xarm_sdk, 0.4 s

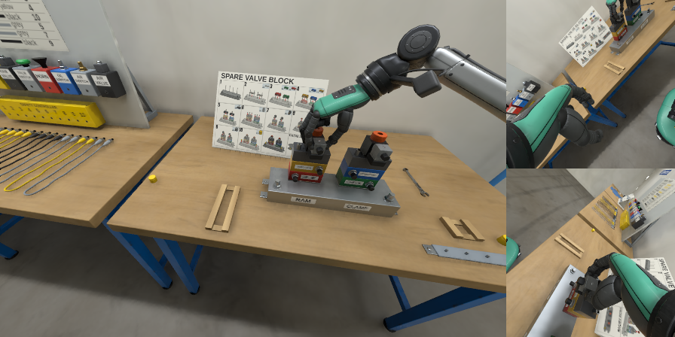R 526 -215 201, 4 2 -100, 26 97 2, 22, tips 14 30 123, 24 66 125, 7 67 125, -10 43 56, -22 42 51. L 269 330 302, -1 0 -100, -86 50 1, 55, tips 15 -12 124, 24 -81 125, 6 -82 126, -9 -40 66, -22 -39 59. Base. Camera 183 -10 429, 76 -10 -65, -11 -99 2
right.set_servo_cartesian([526.4, -215.5, 200.8, 178.6, 1.7, 165.0])
right.set_gripper_position(192)
right.move_thumb(13.6, 29.9, 123.4)
right.move_index(23.8, 65.9, 124.8)
right.move_middle(7.2, 67.2, 125.1)
right.move_ring(-10.2, 43.0, 56.1)
right.move_little(-21.9, 41.7, 50.7)
left.set_servo_cartesian([268.9, 329.5, 302.2, 179.6, -0.2, -120.3])
left.set_gripper_position(483)
left.move_thumb(14.9, -11.8, 124.2)
left.move_index(23.6, -80.8, 125.1)
left.move_middle(5.9, -81.7, 125.5)
left.move_ring(-9.4, -39.8, 65.8)
left.move_little(-21.6, -39.3, 59.1)
base.move(0.0, 0.0, 0.0)

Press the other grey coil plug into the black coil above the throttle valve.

right.set_servo_cartesian([525.9, -215.3, 200.3, 178.8, 1.4, 165.1])
right.set_gripper_position(60)
right.move_thumb(20.9, 62.0, 109.4)
right.move_index(20.7, 48.3, 118.0)
right.move_middle(5.7, 48.4, 117.2)
right.move_ring(-10.6, 42.4, 55.7)
right.move_little(-21.5, 41.7, 50.6)
left.set_servo_cartesian([268.9, 329.3, 302.1, 179.6, -0.2, -120.3])
left.move_thumb(14.8, -11.4, 124.2)
left.move_index(23.6, -81.4, 125.1)
left.move_middle(6.0, -82.1, 125.5)
left.move_ring(-9.4, -39.9, 65.3)
left.move_little(-21.5, -39.3, 59.1)
